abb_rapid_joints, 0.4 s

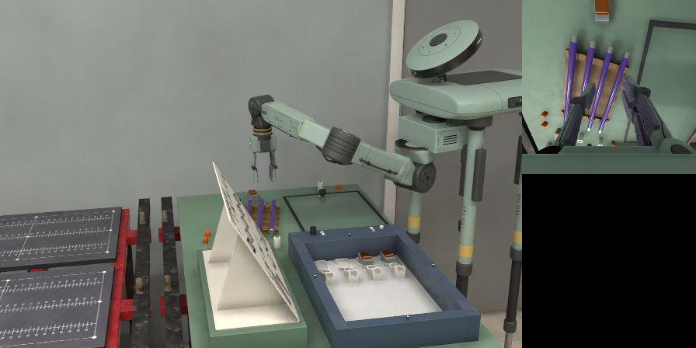R joints -17 115 80 91 64 99 23, 647 -275 951, -1 1 -100, -98 19 1, 45. Torso joints 555. Base. Camera 1518 1678 1675, -38 -87 -32, -91 41 -2
MoveAbsJ [-17.2,114.9,80.3,91.4,64.1,98.9,22.9], vmax, fine, tool0;
g_MoveTo 44.7;
Set_torso [555.3];
Set_base [0.0,0.0,0.0];

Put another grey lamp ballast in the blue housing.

MoveAbsJ [0.3,112.9,87.4,79.4,67.7,96.2,18.7], vmax, fine, tool0;
Set_base [-0.1,0.1,0.0];
